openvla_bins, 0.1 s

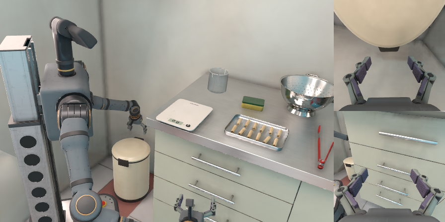R 113 324 1122, 25 -40 88, 97 4 -25, 106. L -196 135 2030, 4 71 70, -95 -19 25, 94. Camera 1543, 5 -87 -49

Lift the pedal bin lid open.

128 128 128 128 128 128 255 129 135 136 128 128 128 226
